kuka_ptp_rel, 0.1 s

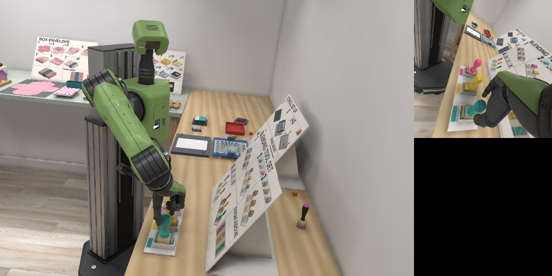R joints -43 138 69 79 58, 494 -388 101, 1 -4 -100, -9 99 -4, 28, tips 15 17 124, 15 77 125, 6 43 74, -10 40 66. Torso joints 513. Base. Camera 990 -1017 675, -49 78 -39, 82 56 10

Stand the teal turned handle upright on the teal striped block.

PTP_REL {A1 1.55, A2 -0.74, A3 0.47, A4 0.24, A5 -0.18}
GRIP(28.4)
